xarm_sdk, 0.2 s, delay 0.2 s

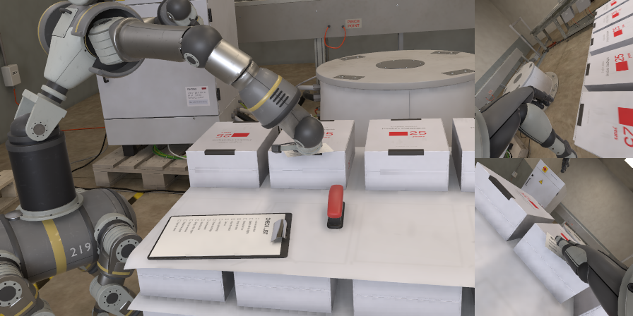R 575 -537 691, 18 22 -96, 59 76 29, 22, tips 46 87 62, 23 121 81, 4 123 91, -15 122 82, -33 101 74. L 590 -94 927, 0 0 -100, -100 0 0, 81, tips 13 10 103, 18 -89 104, 3 -89 105, -11 -90 102, -24 -88 86. Camera -294 -1655 1222, 48 81 -33, 84 -54 -9
right.set_servo_cartesian([575.3, -536.9, 691.0, 163.3, 0.5, 142.2])
right.set_gripper_position(231)
right.move_thumb(46.2, 87.5, 62.4)
right.move_index(22.8, 120.9, 80.8)
right.move_middle(4.4, 123.1, 91.3)
right.move_ring(-14.7, 121.6, 82.0)
right.move_little(-32.8, 101.3, 74.1)
left.set_servo_cartesian([590.4, -94.5, 927.5, 179.9, 0.1, -90.0])
left.set_gripper_position(850)
left.move_thumb(12.6, 10.3, 103.3)
left.move_index(17.7, -89.0, 104.3)
left.move_middle(3.3, -89.5, 105.3)
left.move_ring(-10.5, -90.1, 102.1)
left.move_little(-23.6, -87.9, 85.7)

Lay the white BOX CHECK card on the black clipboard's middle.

right.set_servo_cartesian([572.1, -534.9, 704.2, 152.3, 1.1, 139.8])
right.set_gripper_position(251)
right.move_index(22.3, 120.4, 81.5)
right.move_middle(3.4, 129.1, 86.3)
right.move_ring(-14.8, 121.2, 81.4)
right.move_little(-32.9, 102.0, 72.4)
left.set_servo_cartesian([590.5, -94.7, 927.1, 179.9, 0.1, -90.0])
